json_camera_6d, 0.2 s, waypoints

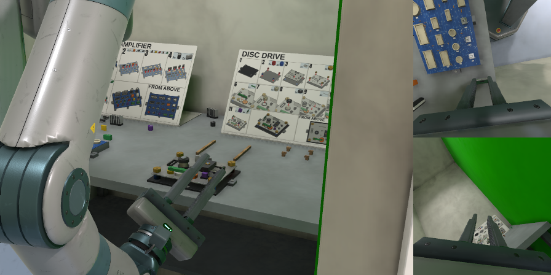R 7 57 916, 54 -66 53, 71 69 13, 30. L -630 2 1488, -1 95 31, -46 27 -85, 33. Base. Camera 512, 1 -95 -31
{"right": {"position": [0.007, 0.057, 0.916], "rotation": [0.446, -0.307, -0.841, 0.713, 0.689, 0.126], "gripper": 0.030}, "left": {"position": [-0.630, 0.002, 1.488], "rotation": [0.890, 0.146, -0.432, -0.456, 0.274, -0.847], "gripper": 0.033}, "base": [0.000, 0.000, 0.000]}

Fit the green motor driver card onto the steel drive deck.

{"right": {"position": [0.007, 0.057, 0.916], "rotation": [0.444, -0.306, -0.842, 0.717, 0.685, 0.129], "gripper": 0.030}, "left": {"position": [-0.590, -0.035, 1.475], "rotation": [0.888, 0.159, -0.431, -0.459, 0.278, -0.844], "gripper": 0.023}, "base": [0.000, -0.001, 0.000]}
